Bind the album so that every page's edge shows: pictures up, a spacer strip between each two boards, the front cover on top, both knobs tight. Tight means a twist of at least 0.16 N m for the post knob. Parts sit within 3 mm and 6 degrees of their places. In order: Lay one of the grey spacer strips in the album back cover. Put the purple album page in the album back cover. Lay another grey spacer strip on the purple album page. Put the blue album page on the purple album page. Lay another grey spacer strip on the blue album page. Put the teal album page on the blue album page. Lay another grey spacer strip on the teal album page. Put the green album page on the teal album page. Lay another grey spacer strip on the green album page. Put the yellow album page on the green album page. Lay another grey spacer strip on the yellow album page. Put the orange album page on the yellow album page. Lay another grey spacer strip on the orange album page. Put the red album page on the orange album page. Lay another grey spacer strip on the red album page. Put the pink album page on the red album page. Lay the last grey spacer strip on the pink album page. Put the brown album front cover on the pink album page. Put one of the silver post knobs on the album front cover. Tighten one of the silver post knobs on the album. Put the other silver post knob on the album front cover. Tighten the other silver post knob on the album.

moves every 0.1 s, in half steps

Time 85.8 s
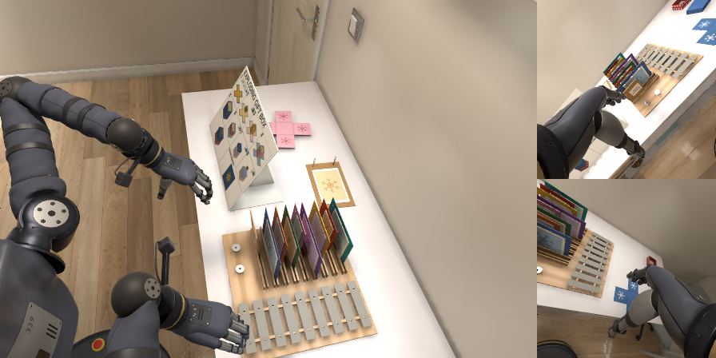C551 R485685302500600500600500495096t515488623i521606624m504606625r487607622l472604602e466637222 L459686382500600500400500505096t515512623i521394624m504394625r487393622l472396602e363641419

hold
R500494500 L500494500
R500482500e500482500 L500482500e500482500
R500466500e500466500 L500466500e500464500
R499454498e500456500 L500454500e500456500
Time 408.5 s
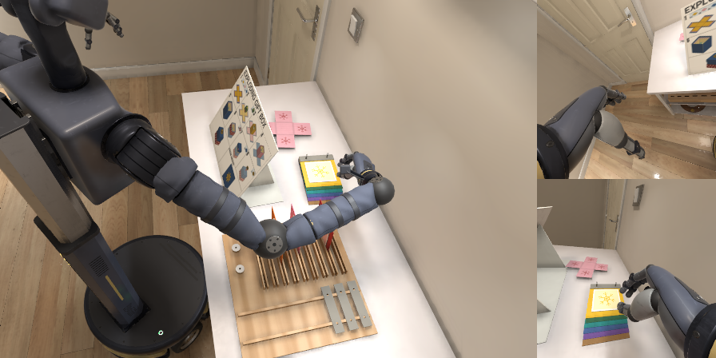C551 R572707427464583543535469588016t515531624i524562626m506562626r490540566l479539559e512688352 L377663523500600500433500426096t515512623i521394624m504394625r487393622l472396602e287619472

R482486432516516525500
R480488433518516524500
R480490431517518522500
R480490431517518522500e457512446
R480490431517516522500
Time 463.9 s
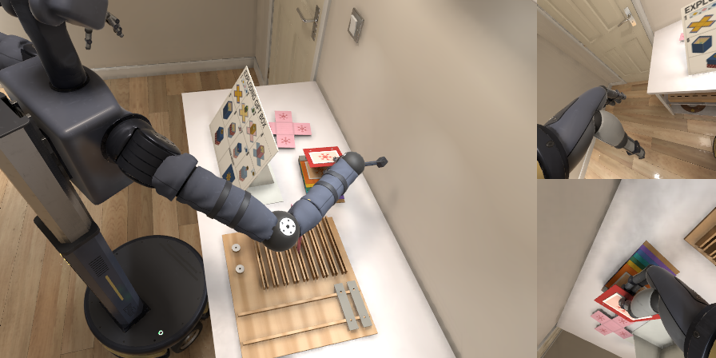C551 R573722450490533594509594468000t515539624i524553625m506552625r490543556l478542551e519678355 L377663523500600500433500426096t515512623i521394624m504394625r487393622l472396602e287619472

R495504512495502512500
R496502507496502507500
hold
hold
hold
hold
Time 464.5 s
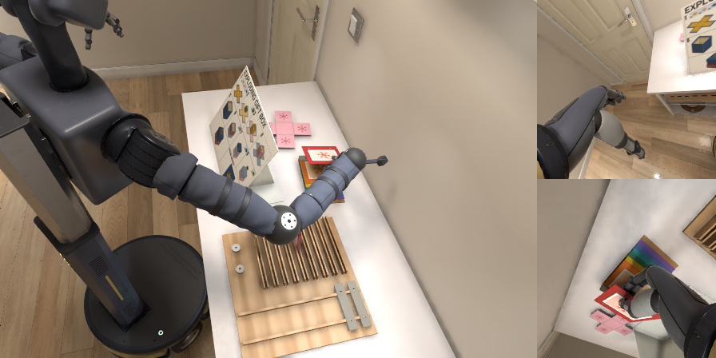C551 R572723452490535593502594465000t515539624i524553625m506552625r490543556l478542551e519679359 L377663523500600500433500426096t515512623i521394624m504394625r487393622l472396602e287619472

hold
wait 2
R500506500
R498514501501498498500t501520492
R497522503500498494500
R497526503500498492500
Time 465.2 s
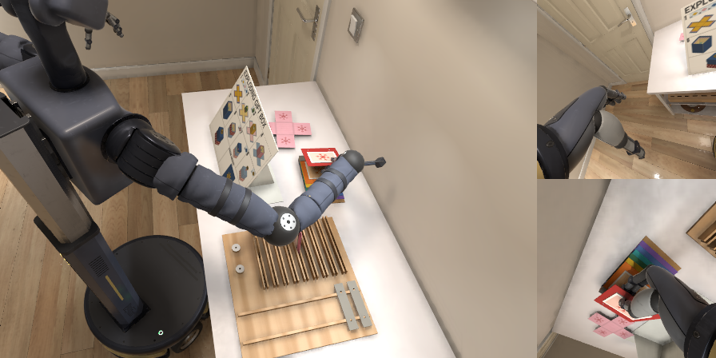C551 R572726452490535593505594466000t515539624i523553625m506552625r490543556l478542551e519680359 L377663523500600500433500426096t515512623i521394624m504394625r487393622l472396602e287619472

R496524501
R498516501499500496500
hold
R498502501
hold
hold
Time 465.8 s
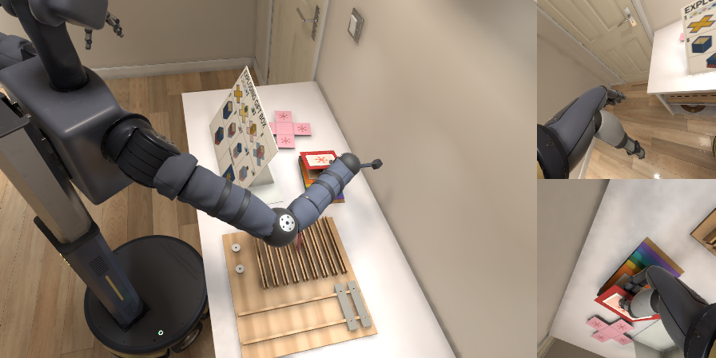C551 R571729452490536593508593465000t515539624i523553625m506552625r490543556l478542551e518681359 L377663523500600500433500426096t515512623i521394624m504394625r487393622l472396602e287619472

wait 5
R499500498
hold
R500502500
R500504500
R500506500
R500506500
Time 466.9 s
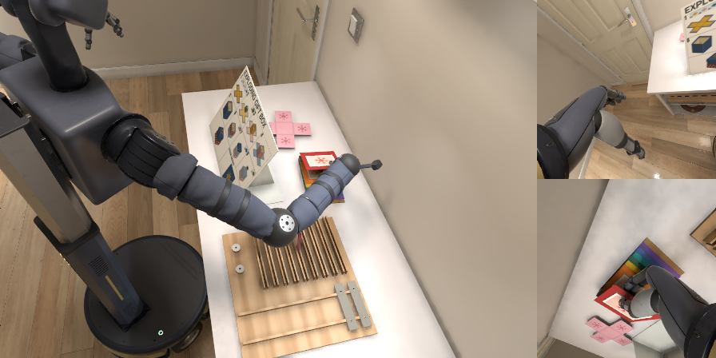C551 R571730452490536593508593465000t515539624i523553625m506552625r490543556l478542551e518681359 L377663523500600500433500426096t515512623i521394624m504394625r487393622l472396602e287619472

R500506500
R500506500
R500506500
R500506500
hold
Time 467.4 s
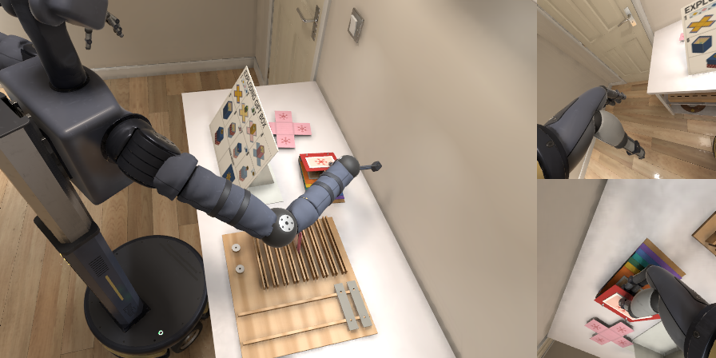C551 R572732452490536593508593465000t515539624i523553625m506552625r490543556l478542551e518682359 L377663523500600500433500426096t515512623i521394624m504394625r487393622l472396602e287619472

R500502500
hold
hold
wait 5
R499498498498500499500t500511496i499496498m500494497
R499498498496500499500t501500500i500499500m500499500
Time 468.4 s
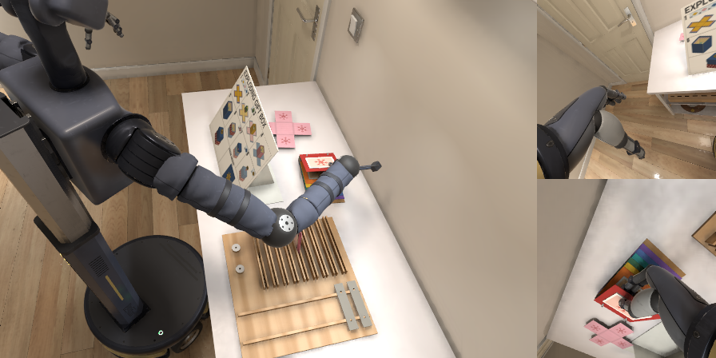C551 R571732452490537593508593464000t515539624i524554625m507553626r490543556l478542551e518682359 L377663523500600500433500426096t515512623i521394624m504394625r487393622l472396602e287619472

R500498500t500499500i500501500m500501500
R498498501498500501500t500497500i500503500m500503500
R498500501498500501500t500497500i500504500m500504500
R499498498496500499500t500495500i500506500m500508499r500499502l500499501
R499498496491500498500r501496504l501497503
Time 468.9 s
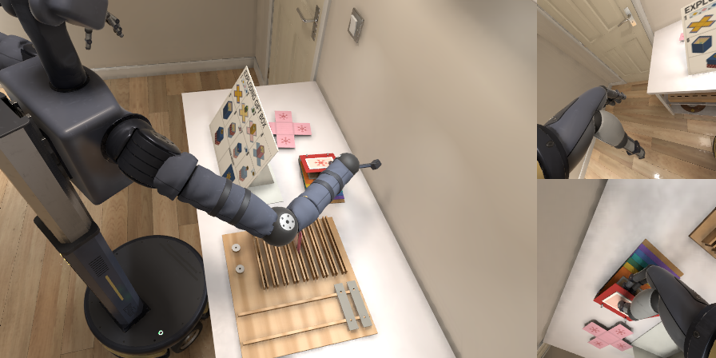C551 R571732452490540591508592461011t515533624i524559625m507560625r490542557l478542551e518681359 L377663523500600500433500426096t515512623i521394624m504394625r487393622l472396602e287619472

R500498494487500498500m500504500r500499505l501498506
R502500491483500499500i500502500r500499503l500499503
R503502489481500499500r500501505l500500502
R502502487480500497500l500500502
R504504484480500497500
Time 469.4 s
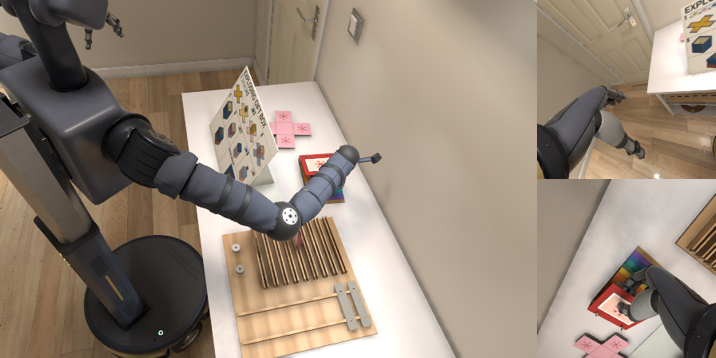C551 R572733448491554584510584447015t515532624i524562625m507562626r490541564l478540557e520679361 L377663523500600500433500426096t515512623i521394624m504394625r487393622l472396602e287619472

R504504478482500497500r500500502
R503502474483500499500l500500502e508484498
R501478477481500499500r500499501
R501454483480500497500r500499501
R501448489484500496500
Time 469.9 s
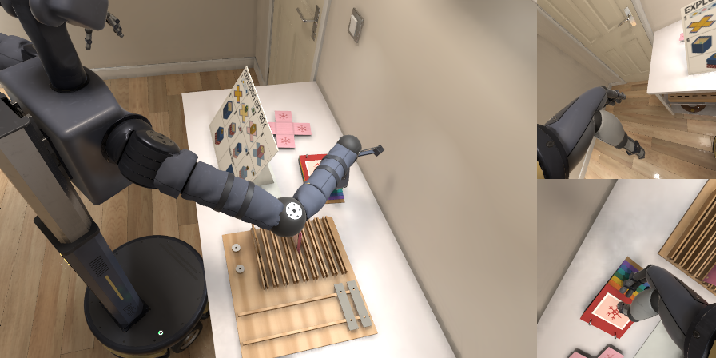C551 R573728442493567573512574433015t515532624i524562625m507562626r490540566l478540559e522674362 L377663523500600500433500426096t515512623i521394624m504394625r487393622l472396602e287619472

R501456496487498498500l501499501
R501468498489498499500
R502482499
R502492499498500501500
hold
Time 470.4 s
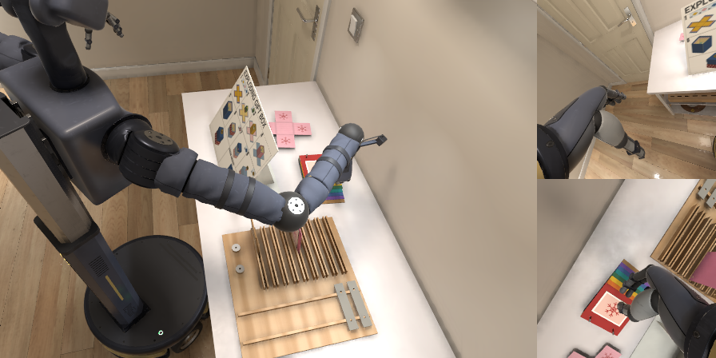C551 R573722442493572569512569429015t515532624i524562625m507562626r490540566l479539560e524671363 L377663523500600500433500426096t515512623i521394624m504394625r487393622l472396602e287619472

hold
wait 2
Re492522507
Re488538514
Re484542517
Re485540519
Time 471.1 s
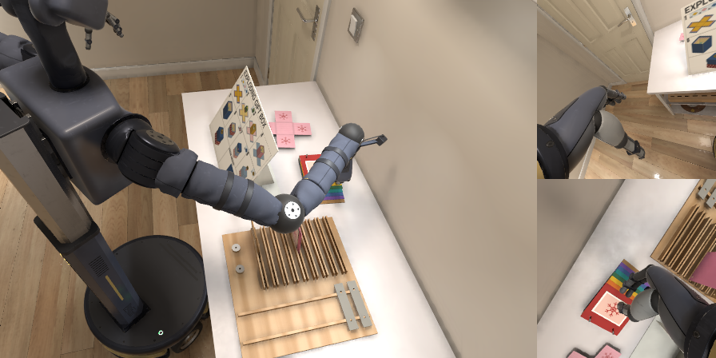C551 R573722442492572569512569429015t515532624i524562625m507562626r490540566l479539560e521677366 L377663523500600500433500426096t515512623i521394624m504394625r487393622l472396602e287619472

R498500501e483540522
Re484540524
Re483538526
Re480536531
Re483528528
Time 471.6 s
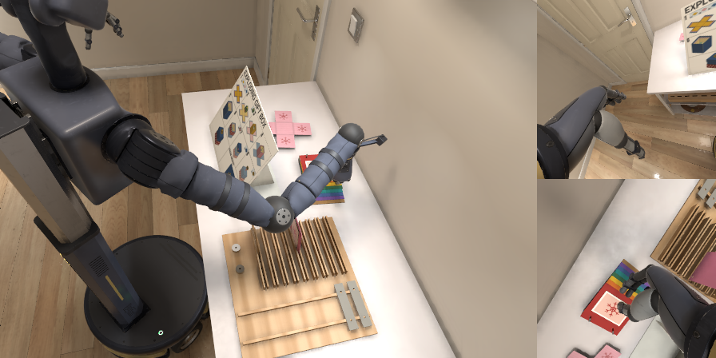C551 R573722442492572569513570429015t515532624i524562625m507562626r490540566l479539560e517688372 L377663523500600500433500426096t515512623i521394624m504394625r487393622l472396602e287619472

hold
hold
hold
R502500493t500495500i500505500m500505499
R504500486499498498500t500492500i500508500m500508499
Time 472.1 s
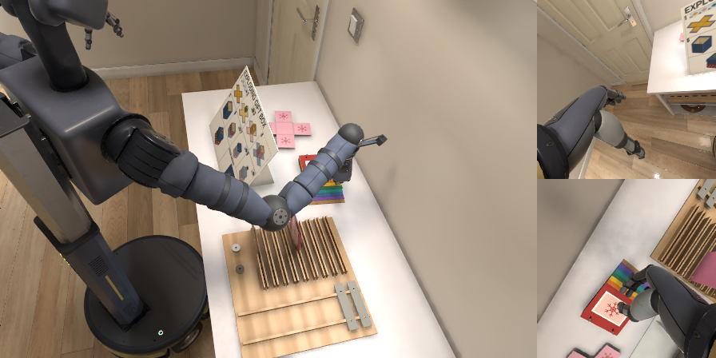C551 R573722441493572569512569429017t515531624i524563625m507563625r490540566l479539560e516689374 L377663523500600500433500426096t515512623i521394624m504394625r487393622l472396602e287619472

R509500474497494497500m500507500
R513500461497490497500
R517500445496486495500
R521498431496484493500
R524498420493482492500
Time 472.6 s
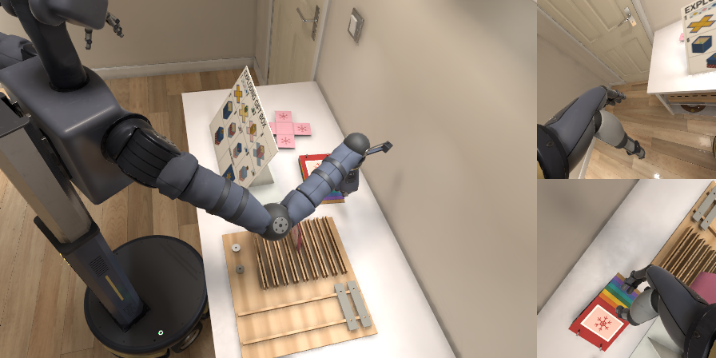C551 R577722429489574566522566429031t515524624i524570625m507570625r490540566l479539560e516687365 L377663523500600500433500426096t515512623i521394624m504394625r487393622l472396602e287619472

R524496412493482492500
R525498409493482492500
R527498409493480492500
R527500409493480492500
R528500410493480490500
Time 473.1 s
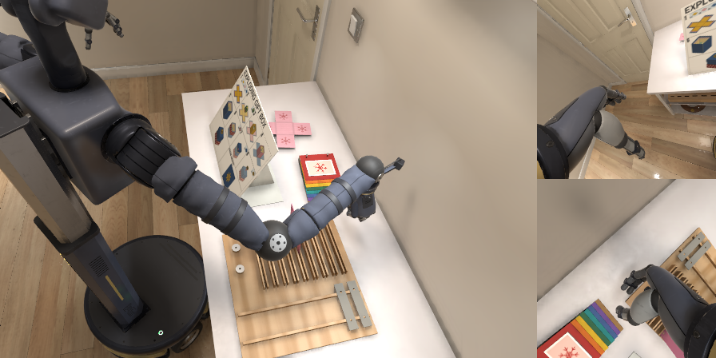C551 R583722405484579559540560431031t515524624i524570625m507570625r490540566l479539560e515682349 L377663523500600500433500426096t515512623i521394624m504394625r487393622l472396602e287619472

R524500412493478490500
R520500413490474488500
R517500418490474488500
R513502423490472486500
R509502426490472486500e482466447
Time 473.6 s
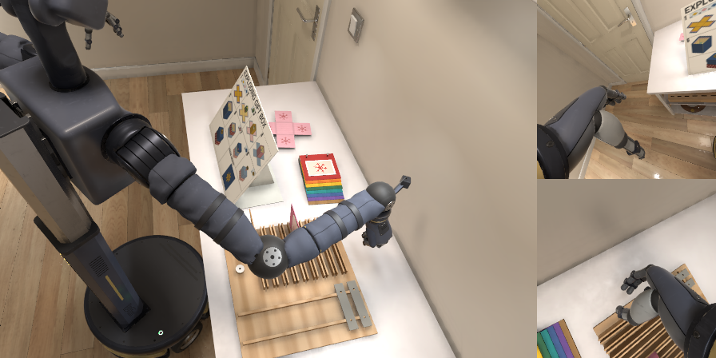C551 R588722382480586548562549438031t515524624i524570625m507570625r490540566l479539560e511675335 L377663523500600500433500426096t515512623i521394624m504394625r487393622l472396602e287619472

R508500429490472486500
R507498433490472488500
R508498435490472488500
R508500437490472486500
R507500438490472486500
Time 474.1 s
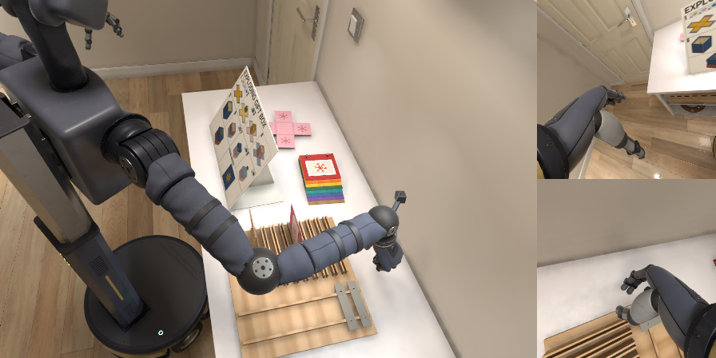C551 R591722363480592534581535454031t515524624i524570625m507570625r490540566l479539560e506668324 L377663523500600500433500426096t515512623i521394624m504394625r487393622l472396602e287619472

R502502443492472488500
R497502449492472488500
R492504459490472486500
R488504468490472486500
R488506472490472486500
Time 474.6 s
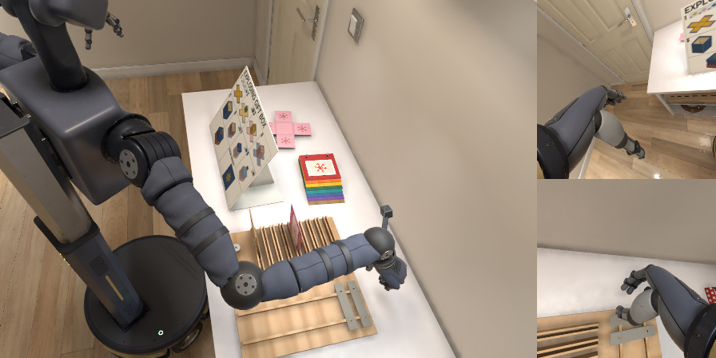C551 R590723350484596521594522475031t515524624i524570625m507570625r490540566l479539560e498672318 L377663523500600500433500426096t515512623i521394624m504394625r487393622l472396602e287619472

R486506475490472488500
R482506476490472488500
R481508478490470488500
R482508476490470486500
R482508476492472486500
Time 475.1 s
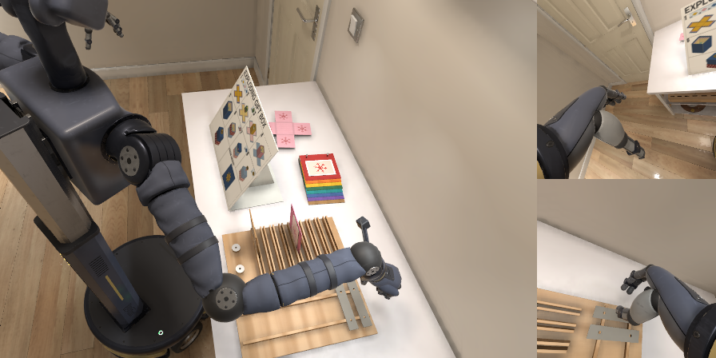C551 R586725343491599509600509500031t515524624i524570625m507570625r490540566l479539560e489678314 L377663523500600500433500426096t515512623i521394624m504394625r487393622l472396602e287619472

R478512475492472488500
R472518475490474488500
R458528477493478490500
R448538478496484493500e440520482
R451542483497492497500
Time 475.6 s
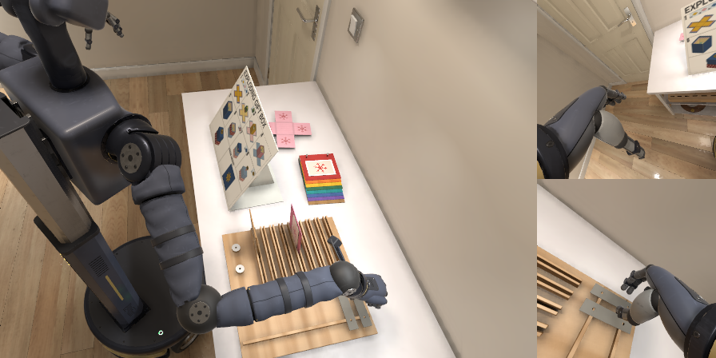C551 R577731337500600501598499521031t515524624i524570625m507570625r490540566l479539560e476683310 L377663523500600500433500426096t515512623i521394624m504394625r487393622l472396602e287619472

R464540490
R476534497500498500500
R485526498
R489518499
R491514498
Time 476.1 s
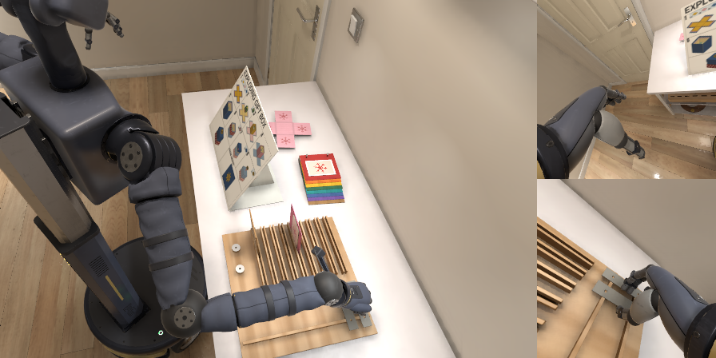C551 R570739335501600500597499523031t515524624i524570625m507570625r490540566l479539560e469686309 L377663523500600500433500426096t515512623i521394624m504394625r487393622l472396602e287619472

hold
R498502499
hold
R500500500
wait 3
R501502498
R503502497
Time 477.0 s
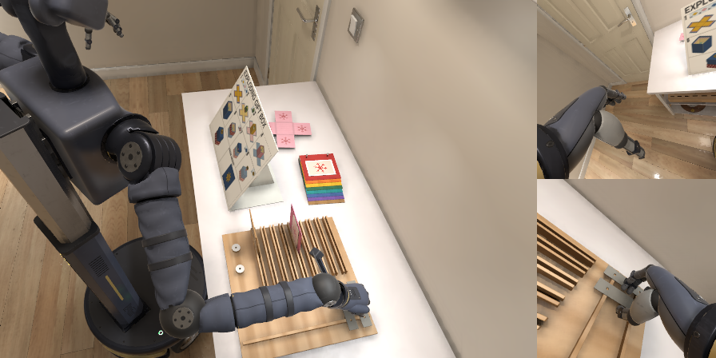C551 R570740335501600500597499523031t515524624i524570625m507570625r490540566l479539560e469687309 L377663523500600500433500426096t515512623i521394624m504394625r487393622l472396602e287619472

R503504497
R499504498
R498504499
R495502497
R493502498
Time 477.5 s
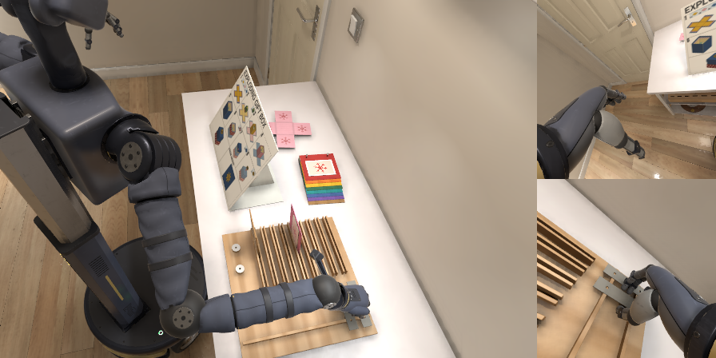C551 R570741334501600500597499523031t515524624i524570625m507570625r490540566l479539560e468687309 L377663523500600500433500426096t515512623i521394624m504394625r487393622l472396602e287619472

R493500498
R493500498
R496502499
R498504501
hold
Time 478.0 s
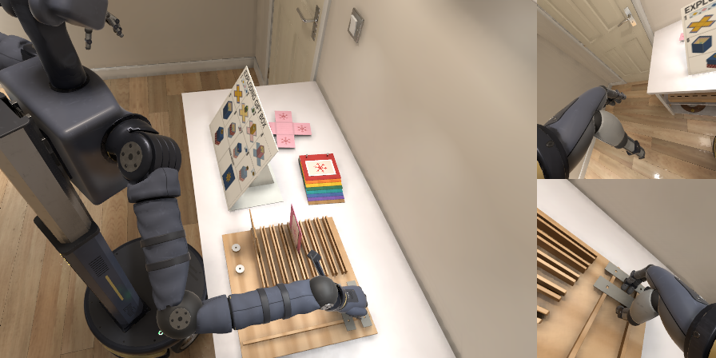C551 R568742334501600500597499523031t515524624i524570625m507570625r490540566l479539560e467687309 L377663523500600500433500426096t515512623i521394624m504394625r487393622l472396602e287619472

R500504500
hold
hold
hold
Rt500505500i500497500m500495500
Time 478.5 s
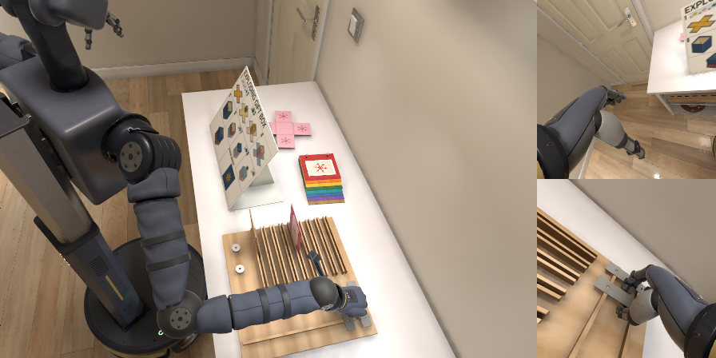C551 R568742334501600500597499523031t515524624i524570625m507570625r490540566l479539560e467687309 L377663523500600500433500426096t515512623i521394624m504394625r487393622l472396602e287619472

hold
Ri500497500m500495500
Rt500501500i500497500
Rt500499500i500496501m499500500
Rt500501499i500501500m500499499
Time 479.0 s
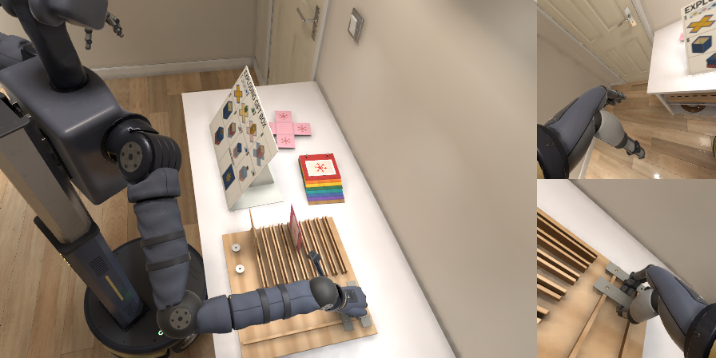C551 R568742334501600500597499523025t515526624i524566626m506566626r490540566l479539560e467687309 L377663523500600500433500426096t515512623i521394624m504394625r487393622l472396602e287619472

Rt500507499i500500499m500497499r500500499l500500499
Rt501511498i499499499m500495499r500500497l500500497
Rt501509498i499497499l501500497
Ri499496499m500494498r500500497
Rt500507498r500500497l501501497
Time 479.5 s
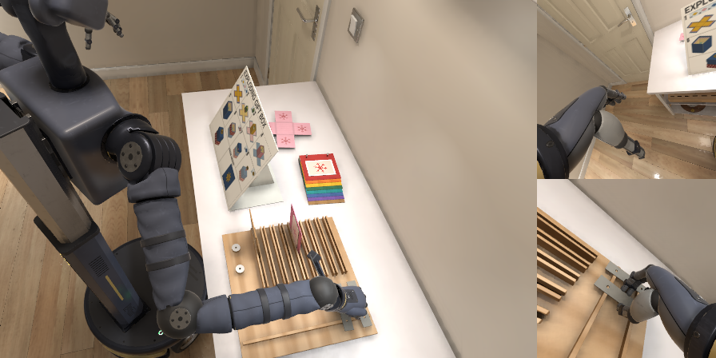C551 R568742334501600500597499523022t516529624i523567625m507565626r490540563l480539557e467687309 L377663523500600500433500426096t515512623i521394624m504394625r487393622l472396602e287619472

hold
Rm499495498r500500497l500500498
R502496499r500500497l500500498
R504490501
R504482501
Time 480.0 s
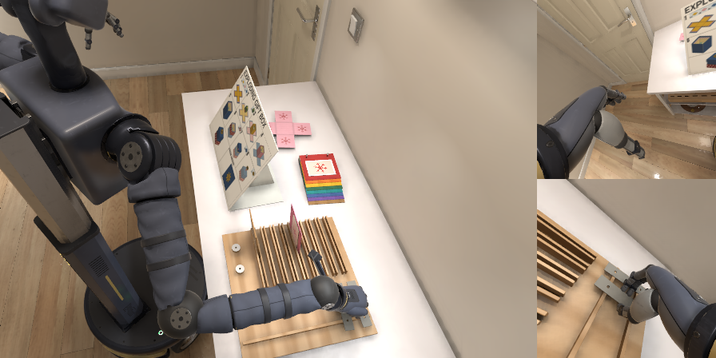C551 R569741334501600500597499523022t516528624i523566625m506565625r491540559l479540553e468687309 L377663523500600500433500426096t515512623i521394624m504394625r487393622l472396602e287619472

R506474500r500501498l500501498
R513466502500498500500
R519462507500496500500
R531458512500492500500r499501499l500501499
R545456518500488500500
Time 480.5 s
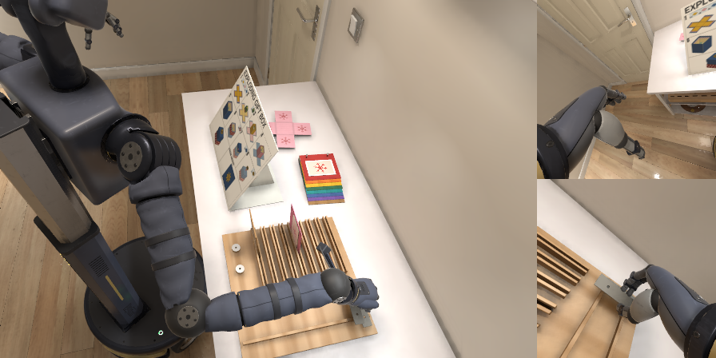C551 R574731336501600500596499527022t516528624i523566625m506565625r490541557l479541551e472684309 L377663523500600500433500426096t515512623i521394624m504394625r487393622l472396602e287619472

R549460525500480500500
R542472529500472500500t499508498r500502499
R534484530500468500500
R528490531500468500500
R526492532500466500500
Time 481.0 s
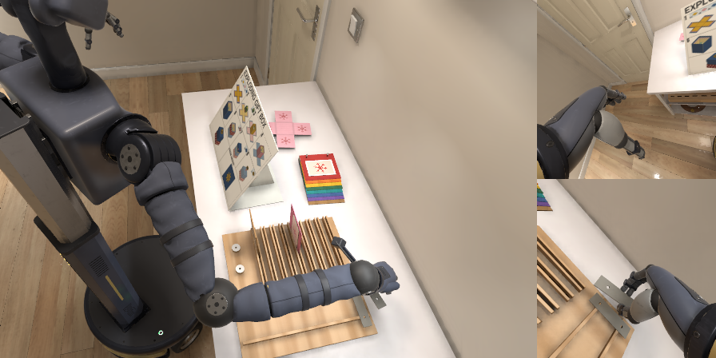C551 R584726344500600500586500551022t515528624i523566625m506565625r490543556l478541551e486678312 L377663523500600500433500426096t515512623i521394624m504394625r487393622l472396602e287619472

R526492532500466500500
R526492532500466500500
R526494532502468499500e545476524
R523494535502468499500
R519494542500466500500
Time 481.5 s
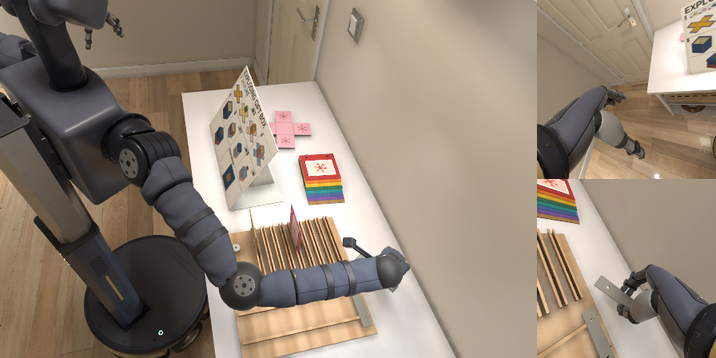C551 R591724353500600501566499575022t515528624i523566625m506565625r490543556l478541551e498672319 L377663523500600500433500426096t515512623i521394624m504394625r487393622l472396602e287619472

R509494558499466498500
R497492574501468498500
R488494587502468499500
R484492592500470500500
R480492596500470500500
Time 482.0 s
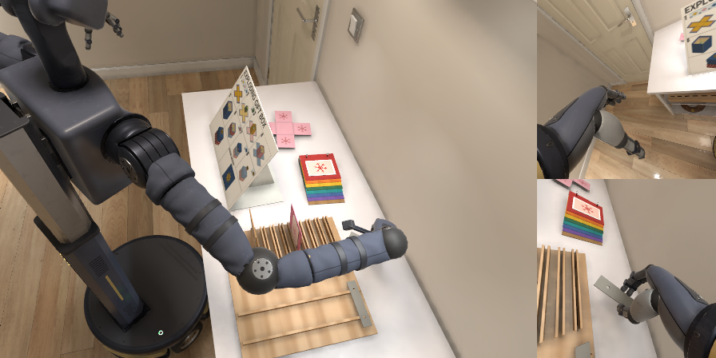C551 R589722374501600501541499591022t515528624i523566625m506565625r490543556l478541551e506670326 L377663523500600500433500426096t515512623i521394624m504394625r487393622l472396602e287619472

R478494596500470500500
R478496596502470499500i500498500
R480498596502470499500
R482498593500470500500
R482496595500470500500
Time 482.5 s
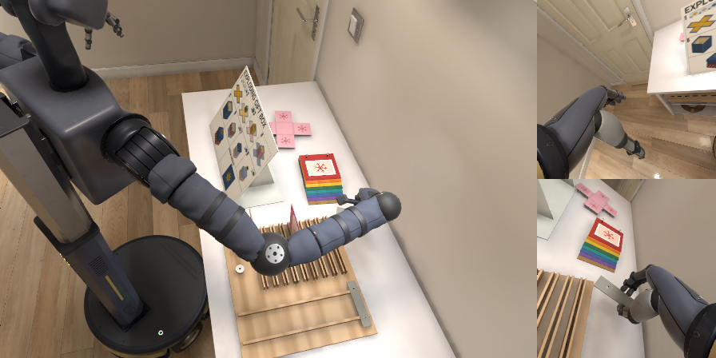C551 R584721400500600501513499599022t515528624i523567625m506565625r490543556l478541551e513675338 L377663523500600500433500426096t515512623i521394624m504394625r487393622l472396602e287619472

R480496596502470499500
R479496598502470501500
R480496596501470502500
R480498594500472500500
R477502592502476499500
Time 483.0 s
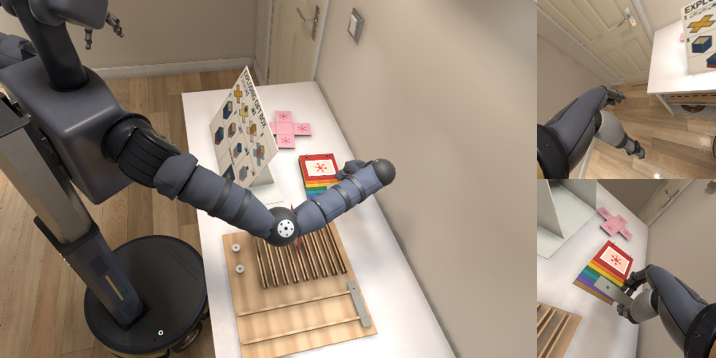C551 R578721425500600501486499599022t515528624i523566625m506565625r490543556l478541551e519679358 L377663523500600500433500426096t515512623i521394624m504394625r487393622l472396602e287619472

R473504591502484499500
R470508590500492500500
R468512591500496500500
R468516591
R468516589
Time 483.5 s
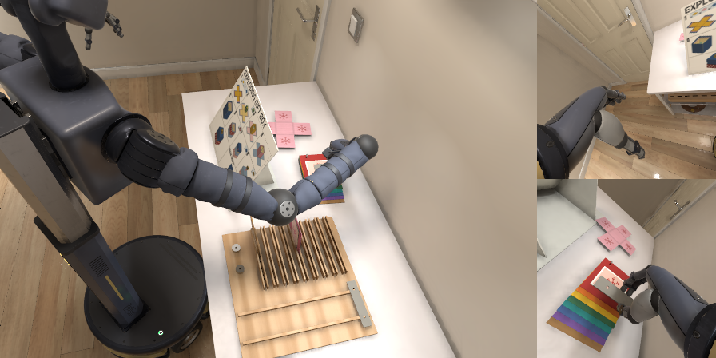C551 R570724450499600501480499598022t515528624i523566625m506565625r490543556l478541551e519683374 L377663523500600500433500426096t515512623i521394624m504394625r487393622l472396602e287619472

R469516586
R470516582
R473520571
R481524556t501503500i500498500
R487524539t500496502i501499501m501500502r500497510l500498509
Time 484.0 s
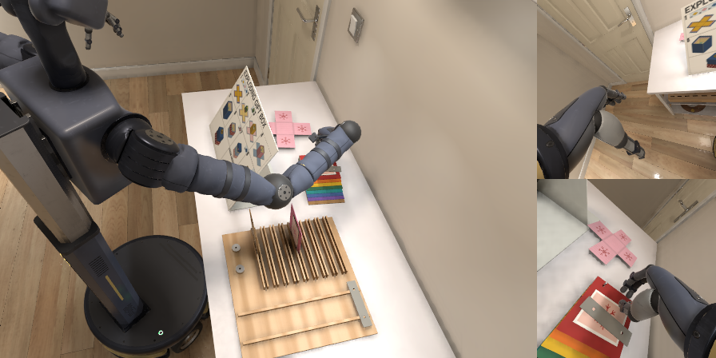C551 R564729468499600501480498598011t515536622i523564625m506560624r490543556l478541551e517685388 L377663523500600500433500426096t515512623i521394624m504394625r487393622l472396602e287619472

R491524528t500498502i501497501m501498502
R495522518t500500501i500496500m500497501
R495518512t500503501i500494500m500495500r500500503
R497512505t500504501i500494500m500494500
Rt500504500i500495500m500495500
